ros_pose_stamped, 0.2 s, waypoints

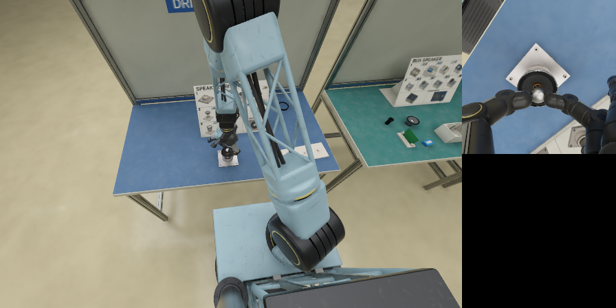R 543 143 90, 0 0 -100, 78 62 0, 17, tips 0 -22 158, 30 111 168, 0 18 160, -30 111 168. Base. Camera 8 194 916, 52 -7 -85, -13 -99 0
pose: {position: {x: 0.5429, y: 0.1432, z: 0.0899}, orientation: {x: -0.434, y: -0.901, z: -0.002, w: 0.000}}
gripper: {position: 0.0167}
thumb: {thumb_x: 0.0000, thumb_y: -0.0223, thumb_z: 0.1583}
index: {index_x: 0.0303, index_y: 0.1106, index_z: 0.1678}
middle: {middle_x: 0.0000, middle_y: 0.0177, middle_z: 0.1603}
ring: {ring_x: -0.0303, ring_y: 0.1109, ring_z: 0.1677}
base: {forward: 0.0000, left: 0.0000, turn_left: 0.000}

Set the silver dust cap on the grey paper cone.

pose: {position: {x: 0.5429, y: 0.1432, z: 0.0819}, orientation: {x: -0.440, y: -0.898, z: 0.001, w: -0.001}}
gripper: {position: 0.0019}
thumb: {thumb_x: 0.0000, thumb_y: -0.0203, thumb_z: 0.1568}
index: {index_x: 0.0303, index_y: 0.1111, index_z: 0.1674}
middle: {middle_x: 0.0000, middle_y: 0.0139, middle_z: 0.1591}
ring: {ring_x: -0.0303, ring_y: 0.1114, ring_z: 0.1675}
base: {forward: 0.0008, left: 0.0000, turn_left: -0.001}
